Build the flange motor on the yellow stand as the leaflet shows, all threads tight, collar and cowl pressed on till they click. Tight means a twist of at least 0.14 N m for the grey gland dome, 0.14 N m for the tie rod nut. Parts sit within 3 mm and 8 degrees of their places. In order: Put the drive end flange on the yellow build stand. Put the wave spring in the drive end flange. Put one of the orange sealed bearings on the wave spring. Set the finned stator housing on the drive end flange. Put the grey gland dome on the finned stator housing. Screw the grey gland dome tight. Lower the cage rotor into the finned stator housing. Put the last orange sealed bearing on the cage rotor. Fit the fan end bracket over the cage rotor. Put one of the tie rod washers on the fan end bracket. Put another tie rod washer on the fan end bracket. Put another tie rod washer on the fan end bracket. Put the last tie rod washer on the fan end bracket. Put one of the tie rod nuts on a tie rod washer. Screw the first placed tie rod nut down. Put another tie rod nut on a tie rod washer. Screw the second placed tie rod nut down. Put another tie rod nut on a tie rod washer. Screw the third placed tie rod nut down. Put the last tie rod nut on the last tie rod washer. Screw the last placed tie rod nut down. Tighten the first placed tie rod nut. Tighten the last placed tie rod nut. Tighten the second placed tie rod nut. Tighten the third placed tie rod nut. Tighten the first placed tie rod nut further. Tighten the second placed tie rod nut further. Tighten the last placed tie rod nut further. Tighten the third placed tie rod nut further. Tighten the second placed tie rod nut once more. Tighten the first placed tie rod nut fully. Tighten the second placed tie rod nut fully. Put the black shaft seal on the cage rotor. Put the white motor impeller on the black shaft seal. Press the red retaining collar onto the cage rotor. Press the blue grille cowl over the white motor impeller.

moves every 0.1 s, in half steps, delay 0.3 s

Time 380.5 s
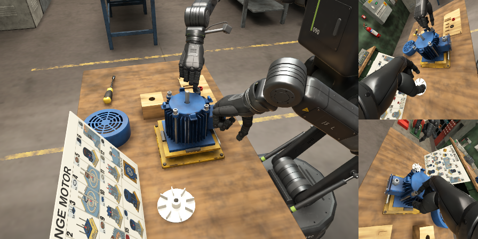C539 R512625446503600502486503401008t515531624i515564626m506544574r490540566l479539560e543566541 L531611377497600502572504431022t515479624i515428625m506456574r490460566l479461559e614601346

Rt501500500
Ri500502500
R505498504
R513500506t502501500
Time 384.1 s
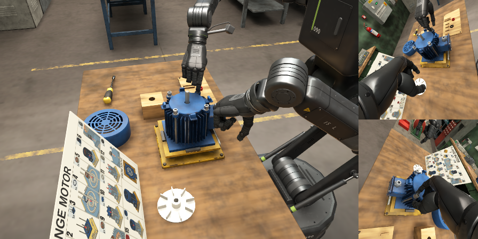C539 R515625445503600502487502401011t515531624i515570627m506544574r490540566l479539560e543566543 L532611376497600503572504431022t515479624i515428625m506456574r490460566l479461559e614601346

R516496488i500502500
R522498501e501490506
R523498500t504502500e501492506
R524498493t506503500i499502501e499492494
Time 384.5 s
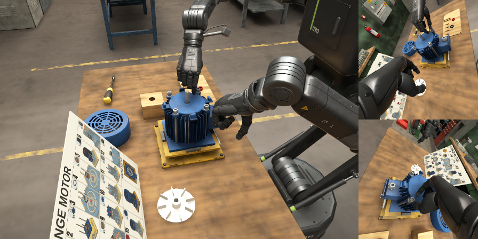C539 R512625440503600503486503401008t514529624i516560625m506544574r490540566l479539560e542566537 L532611377497600502572504431022t515479624i515428625m506456574r490460566l479461559e614601346

R526500497t507505500
R522498526t508507499
R512498553t505508499
R496496541t500502500
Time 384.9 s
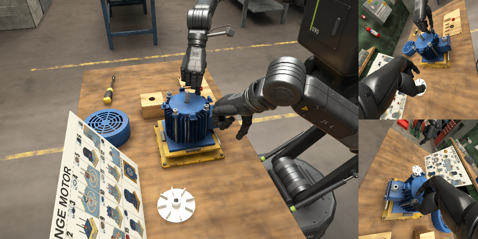C539 R515625440503600503486503401013t511525625i516563625m506544574r490540566l479539560e542565538 L532611377497600502572504431022t515479624i515428625m506456574r490460566l479461559e614601346

R486498515t497499500
R476500502i500496499
R473498506
R474498515i500494498
